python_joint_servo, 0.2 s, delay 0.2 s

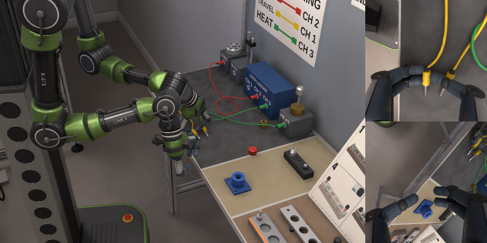R joints 3 -16 123 -20 -100 -66, 419 -236 71, 41 26 -87, 36 83 42, 26, tips 0 -22 130, 12 21 130, -12 21 130. L joints -40 2 94 -35 -76 -117, 450 -8 1, 0 0 -100, 94 34 0, 10, tips 0 15 129, 12 -12 131, -12 -13 131. Torso joints 708. Base. Camera 321 -1239 989, 6 80 -60, 100 -9 -2
right.servo_j([0.055, -0.276, 2.152, -0.342, -1.753, -1.155])
right.gripper.move(0.026)
right.move_thumb(0.000, -0.022, 0.130)
right.move_index(0.012, 0.021, 0.130)
right.move_middle(-0.012, 0.021, 0.130)
left.servo_j([-0.697, 0.031, 1.644, -0.613, -1.328, -2.049])
left.gripper.move(0.010)
left.move_thumb(0.000, 0.015, 0.129)
left.move_index(0.012, -0.012, 0.131)
left.move_middle(-0.012, -0.013, 0.131)
torso.move(0.708)
base.move(0.000, 0.000, 0.000)

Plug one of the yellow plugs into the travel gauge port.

right.move_thumb(0.000, -0.023, 0.129)
left.servo_j([-0.697, 0.030, 1.642, -0.612, -1.328, -2.048])
left.gripper.move(0.000)
left.move_thumb(0.000, 0.010, 0.127)
left.move_index(0.012, -0.010, 0.129)
left.move_middle(-0.012, -0.009, 0.128)
